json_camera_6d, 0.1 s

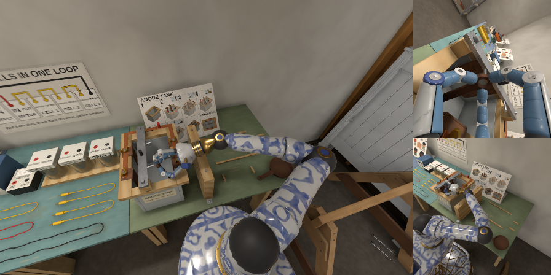R -184 102 619, -93 37 0, -37 -92 14, 22, tips 0 -17 132, 18 10 132, -17 10 132. Base. Camera 775, 0 -67 -74
{"arm": {"position": [-0.184, 0.102, 0.619], "rotation": [-0.052, -0.125, -0.991, -0.367, -0.920, 0.136], "gripper": 0.022, "thumb": [0.000, -0.017, 0.132], "index": [0.018, 0.010, 0.132], "middle": [-0.017, 0.010, 0.132]}, "base": [0.000, 0.000, 0.000]}

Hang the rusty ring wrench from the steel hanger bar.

{"arm": {"position": [-0.187, 0.102, 0.619], "rotation": [-0.054, -0.125, -0.991, -0.368, -0.920, 0.136], "gripper": 0.008, "thumb": [0.000, -0.004, 0.122], "index": [0.000, 0.001, 0.119], "middle": [0.005, -0.001, 0.114]}, "base": [0.000, 0.000, 0.000]}
